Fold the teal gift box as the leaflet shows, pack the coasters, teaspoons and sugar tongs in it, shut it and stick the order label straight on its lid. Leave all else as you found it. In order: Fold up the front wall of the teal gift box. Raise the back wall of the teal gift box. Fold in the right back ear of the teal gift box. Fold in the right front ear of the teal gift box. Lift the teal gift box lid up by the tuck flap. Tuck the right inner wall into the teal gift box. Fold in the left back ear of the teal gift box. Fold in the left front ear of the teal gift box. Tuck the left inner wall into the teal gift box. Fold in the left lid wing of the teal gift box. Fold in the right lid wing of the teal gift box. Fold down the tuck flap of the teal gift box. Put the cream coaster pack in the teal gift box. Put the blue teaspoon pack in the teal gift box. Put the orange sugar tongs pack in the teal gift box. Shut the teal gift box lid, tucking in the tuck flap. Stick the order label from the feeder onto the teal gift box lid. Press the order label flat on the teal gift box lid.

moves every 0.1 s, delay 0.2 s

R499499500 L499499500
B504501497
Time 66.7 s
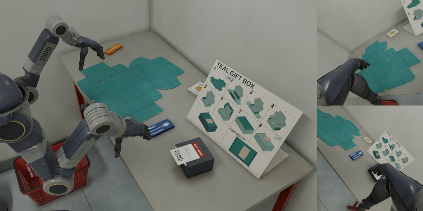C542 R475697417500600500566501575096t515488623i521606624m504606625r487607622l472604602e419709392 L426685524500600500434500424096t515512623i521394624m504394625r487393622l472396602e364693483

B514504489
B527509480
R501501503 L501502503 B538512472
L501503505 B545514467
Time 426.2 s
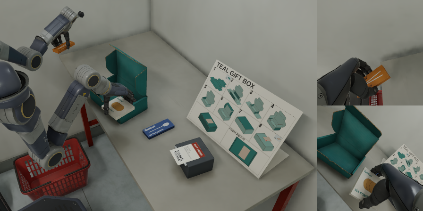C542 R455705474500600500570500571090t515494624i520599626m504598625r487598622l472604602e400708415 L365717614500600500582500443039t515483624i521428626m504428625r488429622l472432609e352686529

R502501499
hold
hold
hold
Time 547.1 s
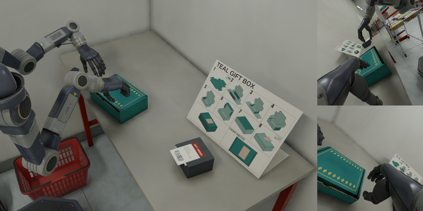C542 R457709494524595518574470559037t515520624i521572625m504572625r488573622l472575609e398710405 L416721557518596478432528567096t515515622i521396625m504392624r487390620l472393600e348688528

R515499467504502494500 L516483501502488501500
R516500467504503494500 L517484501503488501500l500500499
R516501468505503494500 L517485501503487501500
R515501469505502493500 L517486501502487501500
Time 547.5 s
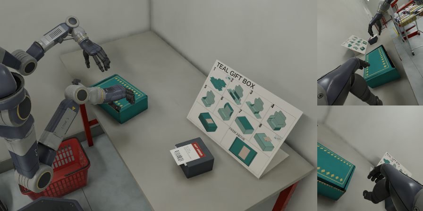C542 R465709479535591524573458554037t515521625i521573625m504573625r488573622l472575609e396710389 L424713559520597484420525554096t515515622i521396625m504391624r487390620l473395602e349689527

R514501470504502494500 L515488502502489501500l499498499
R513501471504502495500 L513490502502492501500
R511501476504502495500e494492475 L509493501501494501500
R508500481503502496500 L505495500501495500500l500497498
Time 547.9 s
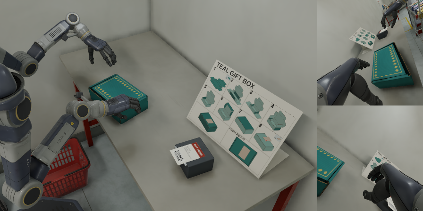C542 R471709467542586529571449549037t515521625i521573625m504573625r488573622l472575609e392708376 L430708560520597490412522542096t515515622i521396625m504391624r487390620l472395602e351689526

R505499488502501497500 L502497499501497500500
R503499493501501498500 L501498499l500499499
hold
hold
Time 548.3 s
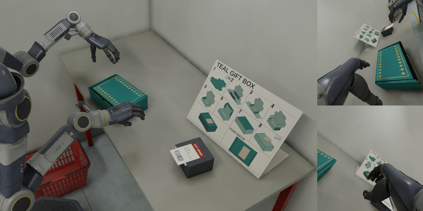C542 R475709460548582531569443545037t515521625i521573625m504573625r488573622l472575609e391705370 L433707560519598492409521537096t515515622i521396625m504391624r487390620l472393600e352689526

hold
Ll500498499
hold
L499500499l499498498
R498499499 L499500500l499498498
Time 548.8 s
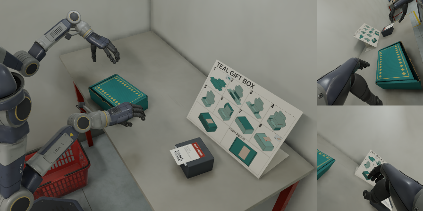C542 R475709460548582531569443545037t515521625i521573625m504573625r488573622l472575609e391706370 L433706560519598492410521537096t515515622i521396625m504391624r487390620l473394601e352689526

hold
Ll500498499
hold
hold
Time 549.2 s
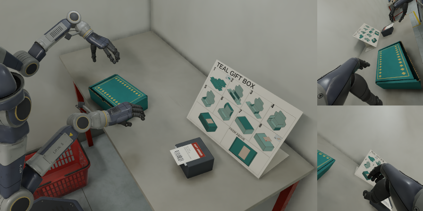C542 R475709460548582531569443545037t515521625i521573625m504573625r488573622l472575609e391705369 L433707561519598492410521537096t515515622i521396625m504391624r487390620l472395602e352689526

R501503500501499499500 Ll499498499
R502506502501497498500
R503508502501496498500
R504508502501496498500
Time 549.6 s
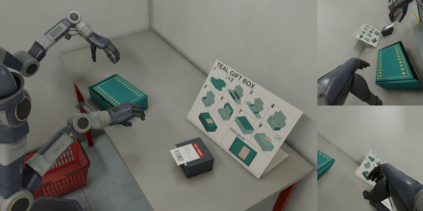C542 R475710461548581533567442546037t515521625i521573625m504573625r488573622l472575609e390705369 L433707561519598492410521537096t515515622i521395625m504391624r487390620l472393600e352689526

R504509502502497498500
R505509502503497498500
R505508501503497497500
R505508500503497496500
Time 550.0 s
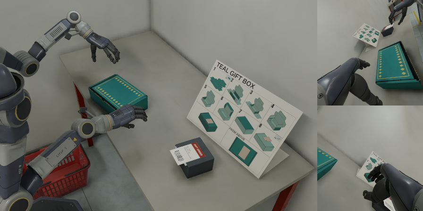C542 R478714462549579537563439548037t515521625i521573625m504573625r488573622l472575609e390705368 L433707561519598492410521537096t515515622i521395625m504391624r487390620l471392600e352689526

R506508499504497496500
R506508498504498496500
R507508495505499496500
R507507493505499495500
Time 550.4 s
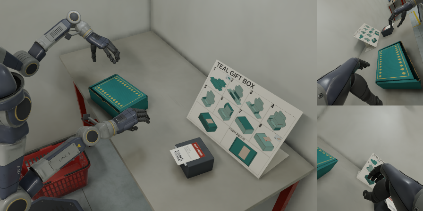C542 R480718463552574543557433547037t515521625i521573625m504573625r488573622l472575609e389705368 L433707560519598492410521537096t515515622i521395625m504391624r487390620l471392600e352689526

R507506492505500495500 Li500496498
R508505490505501494500
R508505488505502494500
R508506487505503494500
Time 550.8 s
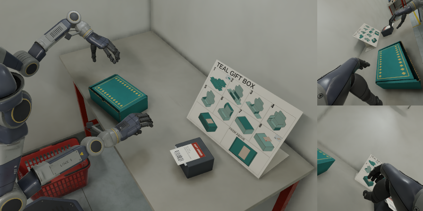C542 R484720460556567548552426542037t515521625i521573625m504573625r488573622l472575609e384705372 L433707560519598492410521537096t515515622i521395625m504391624r487390620l471392600e352689526

R507505485505503494500
R507504483505504494500
R507504481505505493500
R508503480505506493500
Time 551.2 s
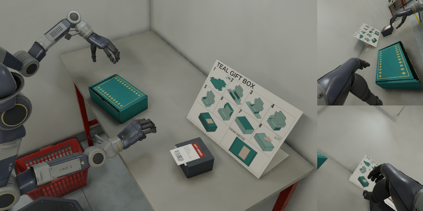C542 R488722454564558550547418534037t515521625i521573625m504573625r488573622l472575609e378706379 L433707561519598492410521537096t515515622i521395625m504391624r487390620l471392600e352689526

R507503478504507494500
R507503477503507494500
R506503477503507494500
R504502478503507494500
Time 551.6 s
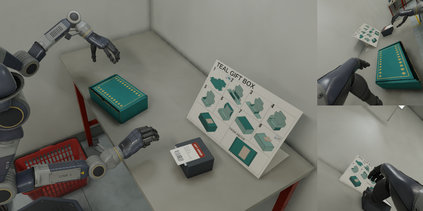C542 R491723445574548547541412524037t515521625i521573625m504573625r488573622l472575609e375706383 L433707561519598492410521537096t515515622i521395625m504391624r487390620l471392600e352689526

R503503478502507494500
R503503479502507495500
R502502481502506496500
R501501483501505496500
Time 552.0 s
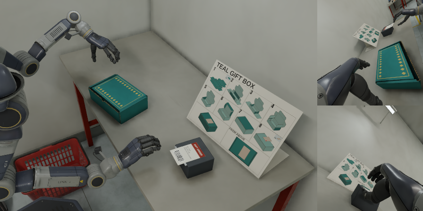C542 R494724435583539540535408517037t515521625i521573625m504573625r488573622l472575609e374706385 L433707561519598492410521537096t515515622i521395625m504391624r487390620l471392600e352689526

R500501489501504498500
hold
R499499500500500500500
hold
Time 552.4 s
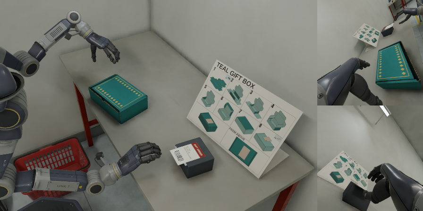C542 R495724430587535535532406513037t515521625i521573625m504573625r488573622l472575609e374706386 L433707560519598492410521537096t515515622i521395625m504391624r487390620l471392600e352689526

hold
R500500499
R501500499
R502500499
R502500499
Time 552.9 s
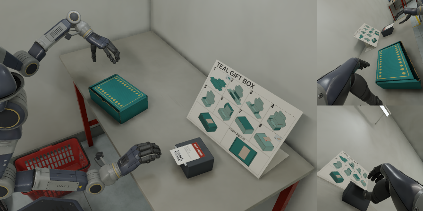C542 R495724430587535536532406513037t515521625i521573625m504573625r488573622l472575609e374706386 L433707561519598492410521537096t515515622i521395625m504391624r487390620l471392600e352689526

R503500499
R504501498
R507502498
R509502499
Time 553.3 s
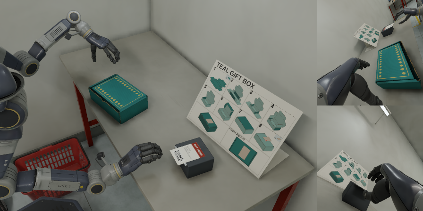C542 R496725430587535536532406513037t515521625i521573625m504573625r488573622l472575609e376706387 L433707561519598492410521537096t515515622i521395625m504391624r487390620l471392600e352689526

R511502499
R512503498
R513503499
R513504499
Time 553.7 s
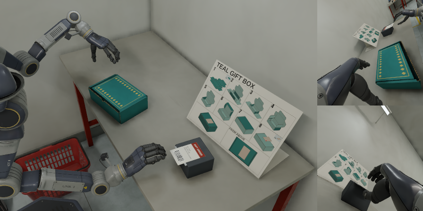C542 R501726429587535536532406513037t515521625i521573625m504573625r488573622l472575609e380708388 L433707561519598492410521537096t515515622i521395625m504391624r487390620l471392600e352689526

R513504499
R512503500
R512503501
R512502501
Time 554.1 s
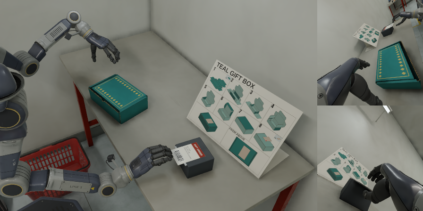C542 R506728429587535536532406513037t515521625i521573625m504573625r488573622l472575609e386709391 L433707561519598492410521537096t515515622i521395624m504391624r487390620l471392600e352689526

R511501502
R509501502
R507500501
R505500500
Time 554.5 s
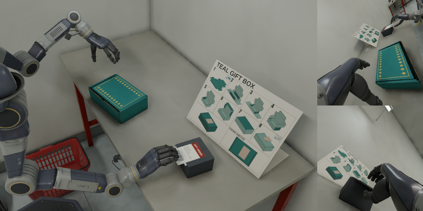C542 R512729431587535536532406513037t515521625i521573625m504573625r488573622l472575609e390710393 L433707560519598492410521537096t515515622i521395624m504391624r487390620l471392600e352689526

R503500500
R502500500
hold
hold
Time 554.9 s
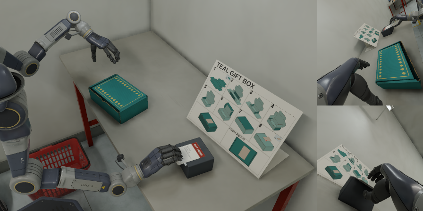C542 R514729431587535536532406513037t515521625i521573625m504573625r488573622l472575609e392710394 L433707560519598492410521537096t515515622i521395624m504391624r487390620l471392600e352689526

R500500500
hold
hold
hold
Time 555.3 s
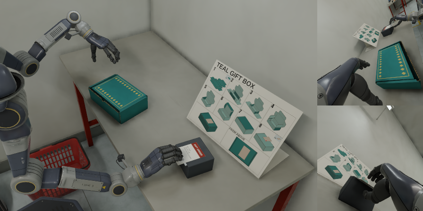C542 R514729431587535536532406513037t515521625i521573625m504573625r488573622l472575609e393710394 L433707560519598492410521537096t515515622i521395624m504391624r487390620l471392600e352689526

Rt500505500i500495500m500495500r500495500l500495500
hold
Rt500505500i500495500r500495500l500495500
Rt500505500i500495500m500495500r500495500l500495500
Rt500504500i500495500r500495500l500495500
Rt500505500i500495500m500495500r500494500l500495500
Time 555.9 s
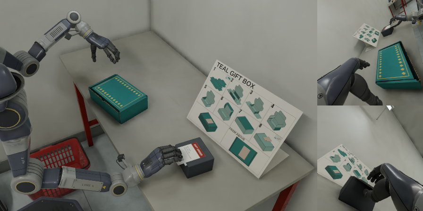C542 R514729431587535536532406513027t515526625i521567625m504568625r488568622l472570609e393710394 L433707560519598492410521537096t515515622i521395624m504391624r487390620l471392600e352689526

Rt500504500i500495500m500495500r500494500l500495500
Rt500504500i500495500m500495500r500494500l500495500
Rt500505500i500495500m500495500r500494500l500495500
Rt500505500i500495500m500495500r500494500l500495500
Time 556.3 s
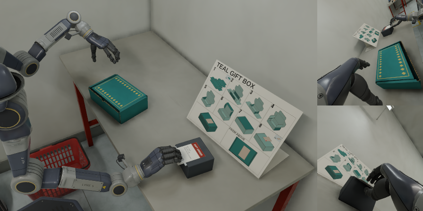C542 R514729431587535536532406513015t515532625i521561625m504562625r488560622l472563609e393710394 L433707560519598492410521537096t515515622i521395624m504391624r487390620l471392600e352689526

Rt500505500i500495500m500495500r500494500l501495500
Rt500505500i500494500m500495500r500495500l501494500
Rt500505500i500494500m500495500
Rt500505500i500499500m500495500r500499499l500497500
